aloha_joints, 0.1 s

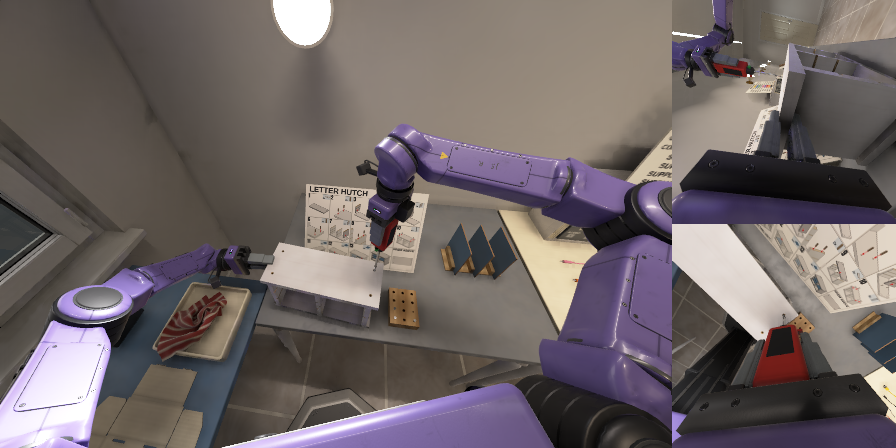R joints 114 53 80 114 70 113 -14, 446 -184 344, 0 0 -100, 60 -80 0, 46. L joints 76 28 50 48 61 -109 -7, 531 119 164, -24 -97 0, 0 0 -100, 16. Torso joints 842. Base. Head -10 48. Camera 127 -14 756, 66 -12 -74, -17 -98 0
[1.335, 0.488, 0.874, 0.842, 1.063, -1.894, -0.121, 0.17, 1.984, 0.920, 1.388, 1.984, 1.214, 1.965, -0.245, 0.49, 0.842, 0.000, 0.000, 0.000, -0.176, 0.839]

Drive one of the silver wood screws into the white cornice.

[1.331, 0.486, 0.874, 0.836, 1.063, -1.897, -0.120, 0.00, 1.982, 0.919, 1.387, 1.984, 1.214, 1.963, -0.244, 0.38, 0.842, 0.000, 0.000, 0.000, -0.175, 0.839]
